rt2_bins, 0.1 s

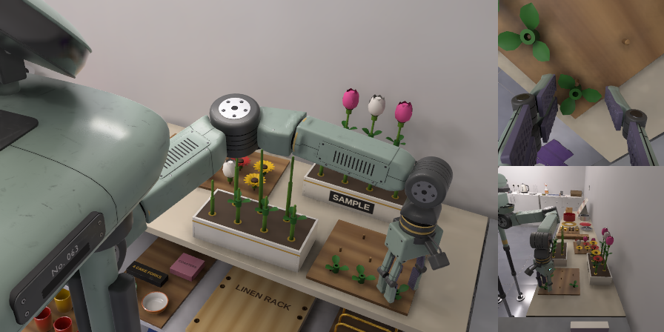R 538 -491 40, 0 0 -100, 67 -74 0, 52. Base. Camera -278 -447 799, 79 27 -55, 35 -94 4

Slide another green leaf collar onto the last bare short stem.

0 128 128 128 128 128 128 170 128 128 128
